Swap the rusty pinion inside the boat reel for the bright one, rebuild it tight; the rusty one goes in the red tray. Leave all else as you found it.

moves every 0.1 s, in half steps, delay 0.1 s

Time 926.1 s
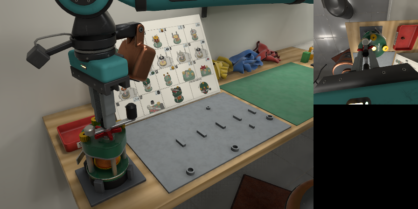C529 R474565345500600499431500572019

hold
R503502500500500500515
R503502500500500500506
hold
hold
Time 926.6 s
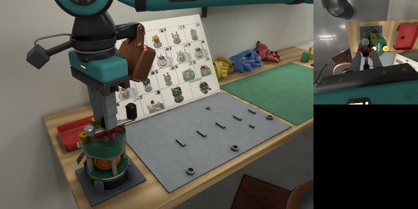C529 R474565345500600499431500572027

R503494503500492500500
R503488503500478500500
R503486503500448500500
R504490501500410500500
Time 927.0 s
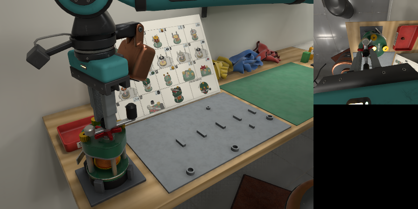C529 R474564345500600499426500567025

R504496502500380500500
R503500501500364500500
R503500501500358500500
R504500501500356500500
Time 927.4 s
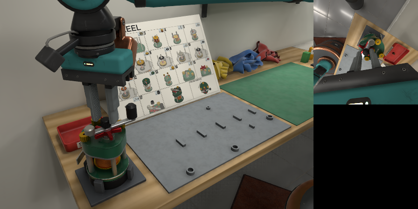C529 R475563345500600499402501518025

R504500502500356502500
R504500501500356502500
R502498501499356502500
R502498501500356500500
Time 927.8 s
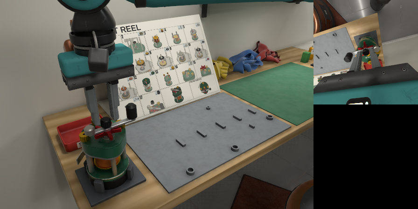C529 R475563345501600500426500433025

R500498503500356500500
R501500502500356500500
R501500502500354500500
R502500502500354500500
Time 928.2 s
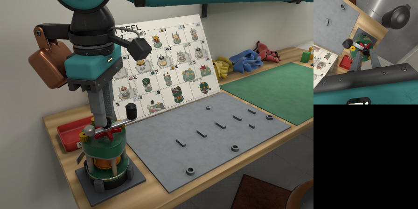C529 R475563346501600501498501400025

R502500502498356500500
R504500501498356499500
R504500502498356499500
R504500501500356500500
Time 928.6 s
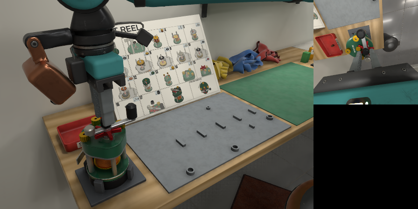C529 R475563346500600501565500424025

R503500500500356500500
R503500501500356500500
R502500501500356500500
R502500502500356500500
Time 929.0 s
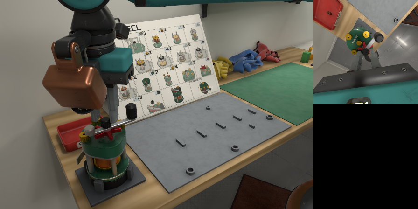C529 R475563346500600501600500505025

R502498502500356500500
R502500501500356500500
R502502501500372500500
R503508500500400500500
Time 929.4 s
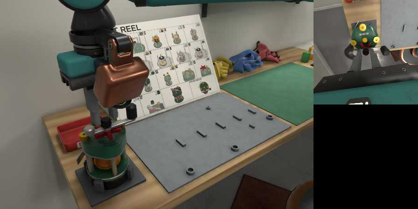C529 R474563346499600500572500570025

R504508502500436500500
R504506500500466500500
hold
hold
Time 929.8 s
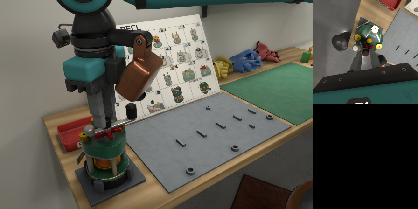C529 R474564346499600500533500595025

R503500501
hold
R503500501500500500490
hold
R503500501
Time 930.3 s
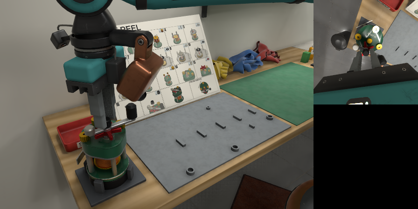C529 R474564346499600500532500595023

hold
R503500501500508500500
R503500501500544500495
R503500501500588500500
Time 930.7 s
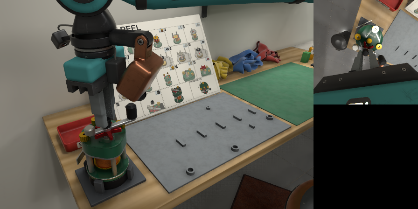C529 R474564346499600500534500594019

R502500499500620500500
R502500499500634500500
R502500499500638500500
R502500501500640500500
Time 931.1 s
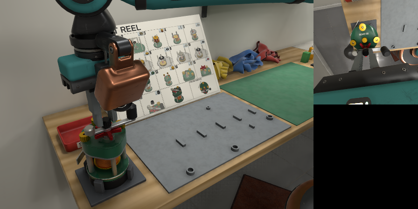C529 R475564346500600501584500554018

R502500501499640502500
R502500501499640502500
R502500500500642502500
R502500502500642500500
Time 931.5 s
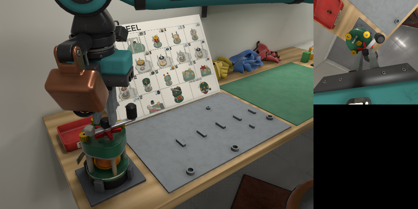C529 R475564346500600501598500478018

R503500501500642500500
R503500501501640502500
R504500502501640501500
R504500501500640503500
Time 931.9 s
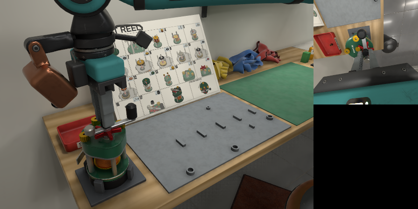C529 R475564346501600501552500415018

R504500500499640502500
R504500501500640500500
R504500500500642500500
R504500499500642500500
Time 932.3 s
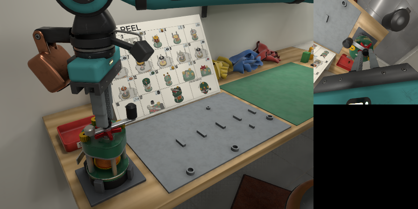C529 R475564345500600500466500406018

R504500499500642500500
R504500500500640500500
R504500499499640499500
R503500500498640499500
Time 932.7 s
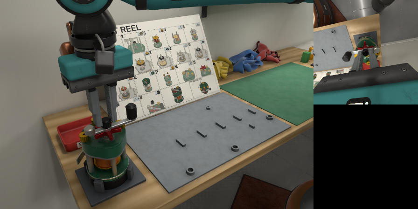C529 R475564345500600500409500460018

R503500499498640499500
R502500498500640500500
R502500498500642500500
R502500498500634500500
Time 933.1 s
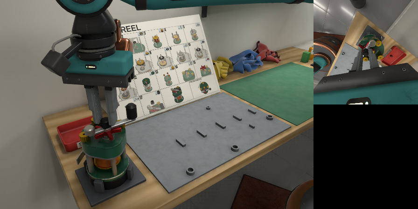C529 R474564345500600500404500528018

R502500499498596501500
R502500499498554501500
hold
hold
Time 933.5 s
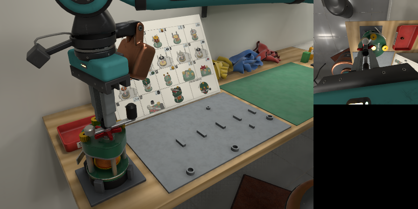C529 R474564346500600500430500572018

hold
hold
R501500499499498501515
R501500499499498501506
hold
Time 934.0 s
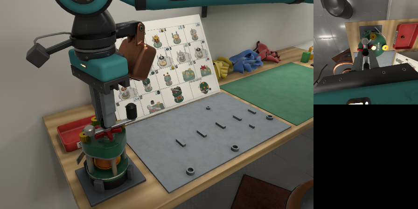C529 R474564346500600500432500573023

hold
R503496503500492500500
R503490503500476500500
R503490503500446500500
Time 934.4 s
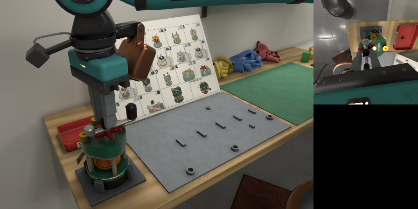C529 R474564345500600499431500572024

R503492503500410500500
R503498500500380500500
R503500501500364500500
R503500501500358500500
